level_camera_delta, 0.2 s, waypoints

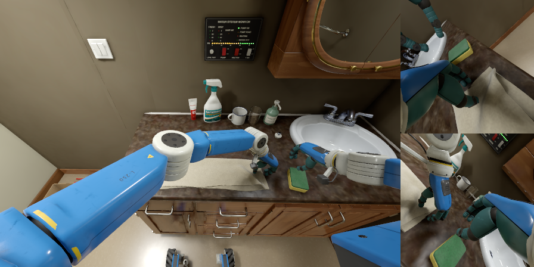R 377 505 335, -3 98 17, -16 -17 97, 32, tips 15 23 125, 21 71 125, 4 70 126. L 275 614 355, -12 99 1, -99 -12 2, 39, tips 15 -20 125, 21 -73 126, 4 -74 125. Base. Head 0 46. Camera 1452, 0 72 70, 100 0 0

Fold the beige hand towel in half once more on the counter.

R500500501500500500501t500500500i500500500m500500500 L497504500500500499487t500492499i500506500m500505500 B500500500
